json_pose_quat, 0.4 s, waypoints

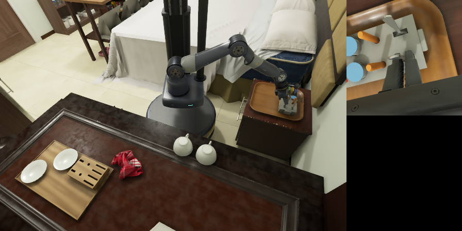R 105 721 88, 15 47 -87, 94 -34 -2, 6. Base. Camera 1013 107 996, -65 -11 -75, -8 99 -8
{"arm": {"position": [0.105, 0.721, 0.088], "rotation": [0.155, -0.794, -0.553, -0.200], "gripper": 0.006}, "base": [0.000, 0.000, 0.000]}

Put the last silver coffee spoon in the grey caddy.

{"arm": {"position": [0.106, 0.721, 0.072], "rotation": [0.153, -0.796, -0.550, -0.201]}}
